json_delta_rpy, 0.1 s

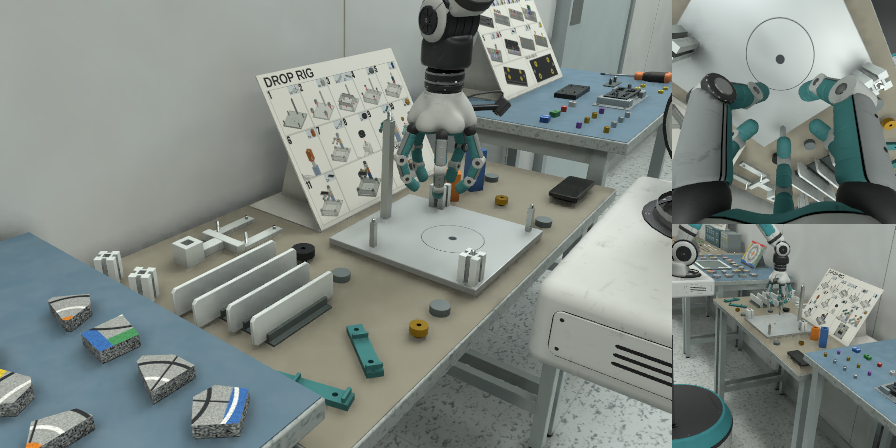R 465 -171 127, 0 -1 -100, 10 100 -1, 60, tips 0 -38 146, 36 -12 147, 22 30 147, -22 31 146, -36 -12 146. Base. Camera 36 642 471, 56 -71 -42, -79 -62 0

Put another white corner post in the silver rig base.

{"arm": {"position": {"x": 3.5, "y": 22.2, "z": 0.1}, "rotation": {"roll": 0.2, "pitch": 0.0, "yaw": -0.9}, "grip": 0.37}}
